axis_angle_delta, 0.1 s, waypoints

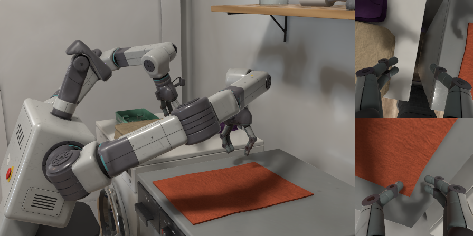R 715 -115 71, 0 -2 -100, -50 86 -2, 43, tips 0 -31 145, 12 30 146, -12 29 146. L 589 109 137, 34 5 -94, 12 -99 0, 66, tips 0 42 146, 12 -41 146, -12 -41 147. Camera -7 -1327 578, 37 89 -27, 92 -39 -2

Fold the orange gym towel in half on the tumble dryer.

right position: 2.2 0.2 0.0; rotation: -0.04 -0.04 -1.00 11.4; gripper: 4.5; thumb: 0.0 0.0 0.0; index: 0.0 0.1 0.0; middle: 0.0 0.1 0.0
left position: -6.9 -11.2 0.0; rotation: -0.18 0.95 -0.26 13.8; gripper: 6.7; thumb: 0.0 0.0 0.0; middle: 0.0 0.0 0.0
